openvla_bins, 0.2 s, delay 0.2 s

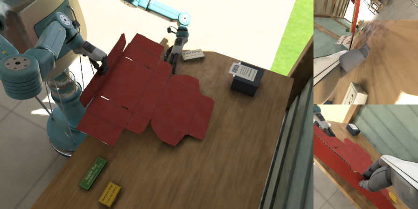R -221 -137 985, 5 59 80, 94 25 -24, 0, tips 15 39 124, 21 52 126, 4 53 124. L 112 -203 1281, 15 80 59, 36 -60 72, 44, tips 64 -89 69, 27 -144 97, 4 -153 103. Base. Camera 1689, 0 -58 -81

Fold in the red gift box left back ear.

128 128 128 128 128 128 1 128 128 128 128 128 128 128 128 128 128 128 128 128 128 128 118 128 128 128 128 128 128 128 128 128 128 128 128
